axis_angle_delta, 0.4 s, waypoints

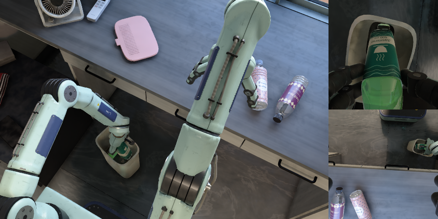R 617 -174 1172, 0 0 -100, 0 100 0, 152, tips 0 -92 177, 15 90 178, -15 90 178. L 550 228 388, -1 14 -99, -100 -3 1, 47, tips 0 35 176, 15 -35 177, -15 -35 177. Camera 134 -243 1940, 40 21 -89, 48 -88 1

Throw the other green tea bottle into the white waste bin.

right position: 0.0 0.0 0.0
left position: 0.0 0.0 -5.3; rotation: -0.13 -0.98 -0.13 0.4; gripper: 3.2; thumb: 0.0 -2.5 -0.8; index: 0.0 1.9 -0.5; middle: 0.0 2.0 -0.5
